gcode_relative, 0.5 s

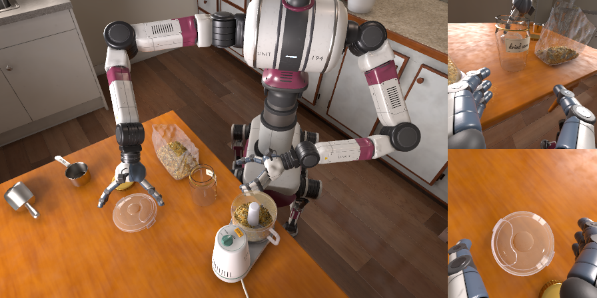R 608 -456 69, 57 5 -82, 18 -98 7, 126, tips 0 -94 133, 23 92 135, 0 92 135, -23 92 135. L 423 -114 57, 27 -90 -34, -96 -29 0, 109, tips 0 64 144, 23 -62 147, 0 -62 146, -23 -62 147. Camera 1103 -59 917, -68 -12 -73, -17 99 -1

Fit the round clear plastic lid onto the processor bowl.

T1 G91 G1 X0.6 Y-0.5 Z-5.2
T2 G91 G1 X0.0 Y0.0 Z0.0 A0.0 B0.0 C0.0 S108.3
